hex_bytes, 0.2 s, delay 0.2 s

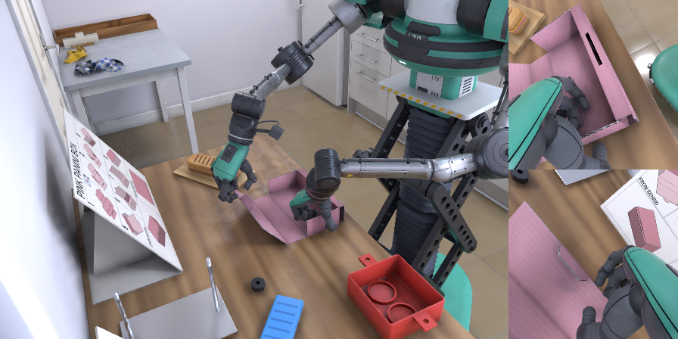R -83 623 841, 14 98 13, -72 19 -67, 17, tips 16 22 107, 18 64 104, 6 43 74, -10 40 66, -21 39 59. L 104 685 786, 19 97 -12, 50 -20 -85, 32, tips 16 -15 108, 16 -79 109, 6 -43 74, -10 -40 66, -21 -39 59. Base. Camera 690, -4 55 84, 100 8 0

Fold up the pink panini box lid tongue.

8337467C177981980CD068008008007F282B80F8008008008008008008008008008008008008008008009AB8008008007F47FA7FC800800800800800800800800800800800800
